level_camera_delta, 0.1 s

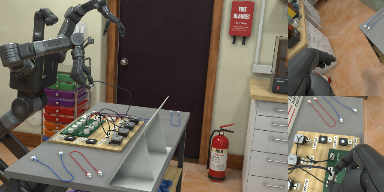R -233 414 1762, 57 82 9, -41 37 -83, 5, tips 15 34 124, 16 62 125, 7 46 63, -10 43 56, -22 42 51. L -181 236 2428, 0 100 0, -97 0 22, 96, tips 15 12 123, 21 -106 124, 4 -106 125, -13 -107 122, -28 -104 102. Base. Camera 1498, 1 25 97, 100 -5 0

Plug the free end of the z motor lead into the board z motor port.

R459510490472490496495t502519493i503481493m500500500r500500500l500500500 L499499500 B500500500
